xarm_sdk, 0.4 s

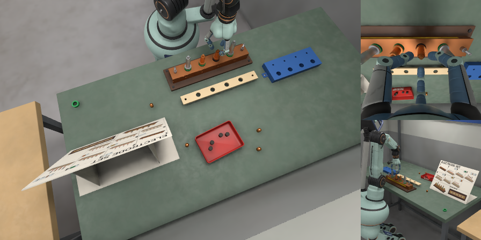R 229 155 126, 0 1 -100, 35 94 1, 36, tips 0 -26 147, 22 13 147, -23 13 147. Base. Camera 716 -91 760, -30 4 -95, 19 98 -2
arm.set_servo_cartesian([229.5, 155.0, 126.2, 179.7, -0.2, 159.5])
arm.set_gripper_position(215)
arm.move_thumb(0.0, -26.0, 146.7)
arm.move_index(22.3, 12.8, 146.8)
arm.move_middle(-22.6, 13.1, 146.6)
base.move(0.0, 0.0, 0.0)

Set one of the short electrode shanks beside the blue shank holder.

arm.set_servo_cartesian([229.4, 155.0, 100.4, 179.7, -0.3, 159.5])
arm.set_gripper_position(213)
arm.move_thumb(0.0, -25.8, 147.0)
arm.move_index(22.2, 12.8, 146.8)
arm.move_middle(-22.2, 12.6, 146.5)
base.move(0.1, 0.1, 0.0)
